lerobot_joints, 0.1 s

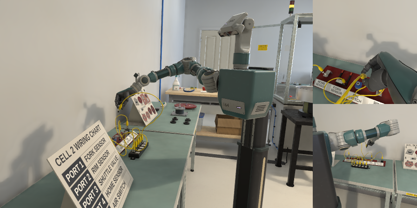R joints 58 115 -77 103 112 -22 37, 419 -544 241, 42 44 -79, 72 -70 -1, 0, tips 6 38 123, 18 57 124, 7 45 63, -11 43 56, -22 42 51. Torso joints 738. Base. Camera 1014 788 535, -53 -83 -18, -85 53 3
{"j1.pos": 58.1, "j2.pos": 114.5, "j3.pos": -76.8, "j4.pos": 103.4, "j5.pos": 111.8, "j6.pos": -21.6, "j7.pos": 36.6, "grip.pos": 0, "thumb_x.pos": 5.6, "thumb_y.pos": 37.9, "thumb_z.pos": 122.6, "index_x.pos": 17.6, "index_y.pos": 57.2, "index_z.pos": 124.4, "middle_x.pos": 6.9, "middle_y.pos": 45.0, "middle_z.pos": 62.9, "ring_x.pos": -10.5, "ring_y.pos": 42.9, "ring_z.pos": 56.1, "little_x.pos": -22.2, "little_y.pos": 42.2, "little_z.pos": 50.8, "t1.pos": 738.1, "forward.pos": 0.0, "left.pos": 0.0, "turn_left.pos": 0.0}

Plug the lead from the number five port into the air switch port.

{"j1.pos": 50.9, "j2.pos": 113.9, "j3.pos": -76.2, "j4.pos": 104.1, "j5.pos": 104.7, "j6.pos": -12.4, "j7.pos": 47.8, "grip.pos": 0, "thumb_x.pos": 24.7, "thumb_y.pos": 73.3, "thumb_z.pos": 104.4, "index_x.pos": 22.6, "index_y.pos": 24.1, "index_z.pos": 105.3, "middle_x.pos": 6.9, "middle_y.pos": 45.0, "middle_z.pos": 62.8, "ring_x.pos": -10.7, "ring_y.pos": 43.2, "ring_z.pos": 56.0, "little_x.pos": -21.8, "little_y.pos": 42.2, "little_z.pos": 50.7, "t1.pos": 738.1, "forward.pos": 0.1, "left.pos": 0.0, "turn_left.pos": 0.0}
